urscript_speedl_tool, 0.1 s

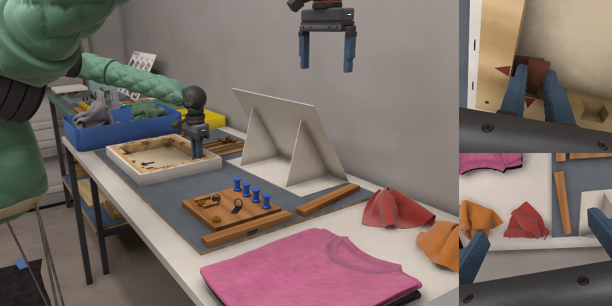R 210 121 1009, 0 100 0, -64 0 76, 110. L -133 484 1504, 0 100 -1, -53 1 85, 19. Base. Camera 530, -1 30 95, 100 4 0

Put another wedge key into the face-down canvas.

speedl(in_tool([0.000, 0.000, 0.000, 0.00, 0.00, 0.00]), a=5) # right
rq_move(0) # right
speedl(in_tool([-0.025, 0.007, 0.002, 0.00, 0.00, 0.00]), a=5) # left
rq_move(255) # left
set_base([0.000, 0.000, 0.00])
